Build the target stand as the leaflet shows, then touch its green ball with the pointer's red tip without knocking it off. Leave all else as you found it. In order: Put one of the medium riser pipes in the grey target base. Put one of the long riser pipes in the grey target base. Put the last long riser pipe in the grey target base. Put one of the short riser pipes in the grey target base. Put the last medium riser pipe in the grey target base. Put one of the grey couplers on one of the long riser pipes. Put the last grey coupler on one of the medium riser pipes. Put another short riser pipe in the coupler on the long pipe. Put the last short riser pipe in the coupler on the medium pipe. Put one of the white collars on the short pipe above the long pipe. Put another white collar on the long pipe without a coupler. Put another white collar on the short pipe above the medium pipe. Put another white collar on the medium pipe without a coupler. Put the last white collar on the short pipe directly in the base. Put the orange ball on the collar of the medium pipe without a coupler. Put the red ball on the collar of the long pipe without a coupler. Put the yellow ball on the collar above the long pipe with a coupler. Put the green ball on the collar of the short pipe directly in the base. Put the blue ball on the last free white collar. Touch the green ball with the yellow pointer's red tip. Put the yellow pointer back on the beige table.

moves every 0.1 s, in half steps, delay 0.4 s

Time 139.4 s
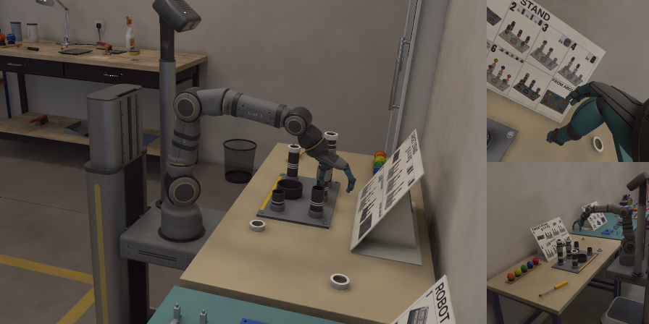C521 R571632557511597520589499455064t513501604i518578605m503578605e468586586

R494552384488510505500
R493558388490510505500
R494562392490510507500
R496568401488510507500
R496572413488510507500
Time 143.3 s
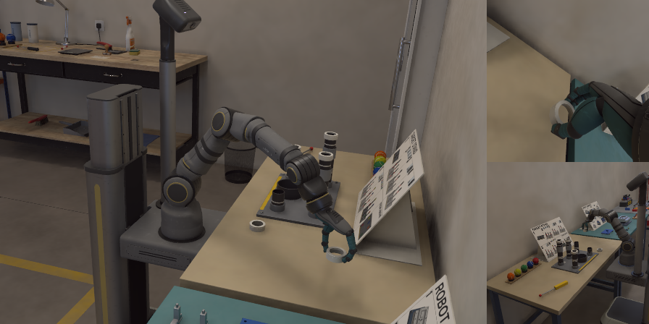C521 R561646498501600500578499437041t513512604i518566605m503566605e493596577

R415454448500512500500
R429478457499510502500
R449496468499508502500
R472506483500506500500
hold
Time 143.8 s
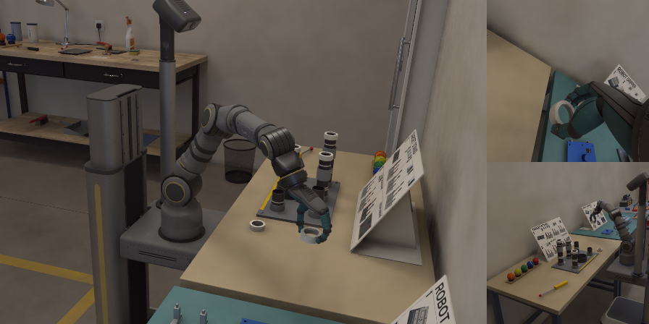C521 R541630487501600500572500431041t513512604i518566605m503566605e487593573

Rt502517497i499489498
R500500500499500502500
hold
hold
hold
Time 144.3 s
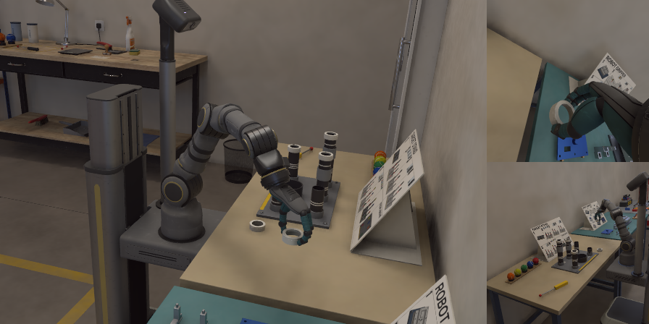C521 R534630483501600500569500427041t513512604i518566605m503566605e485593572

hold
R502500501
hold
R502500501
R502500501
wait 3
B500502500
B500508500
B500517500
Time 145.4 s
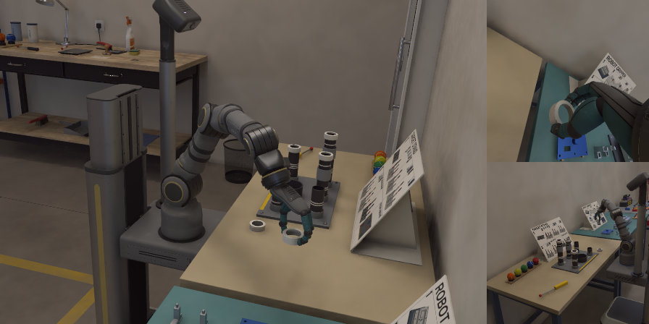C521 R534630483500600500569500428041t514512604i518566605m503565605e486593572

B500527500
B500536501
B500544501
B500552500
B500558500
B499564501
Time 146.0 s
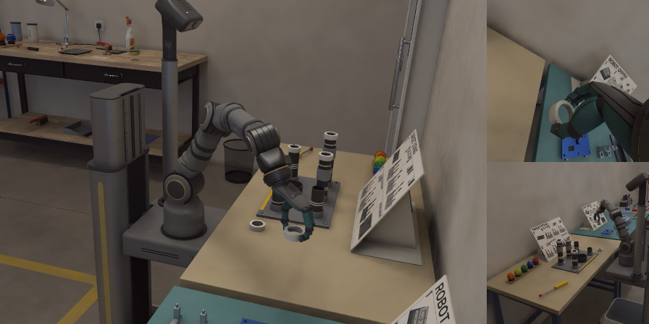C521 R536630489500600500569500428041t514512604i518566605m503565605e487593578

B499568501
B500571501
B500573501
B500573501
B500573500
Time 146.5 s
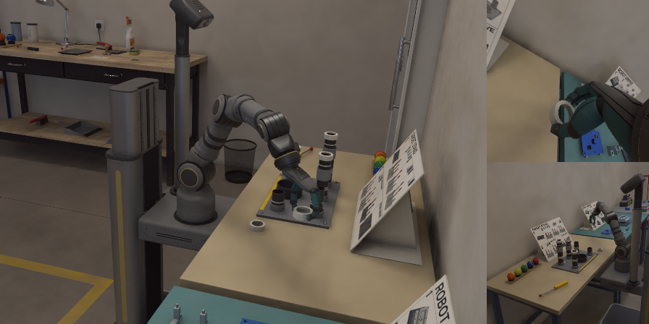C521 R544630515500600500569500428041t514512604i518566605m503565605e495593604

B500571500
B500567501
B500562501
B500557500
B499551500
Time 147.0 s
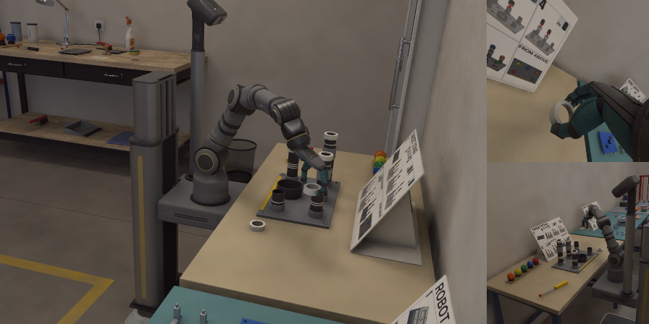C521 R556630555500600500569500428041t514512604i518566605m503565605e507593648

B499543501
B500535501
B500526500
B500516500
hold
